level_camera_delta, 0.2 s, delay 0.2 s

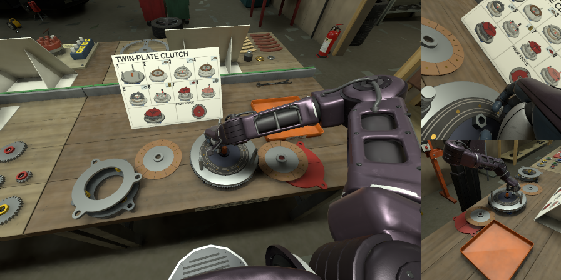R 7 505 363, -1 100 0, -51 0 86, 17, tips 14 19 90, 14 60 92, 5 37 63, -9 34 55, -18 33 50. Base. Head -13 52. Camera 1430, 0 79 62, 100 0 0

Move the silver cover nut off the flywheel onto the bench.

R494513503500500500500t500500500i500500500m500500500r500500499l500500501 B500500500
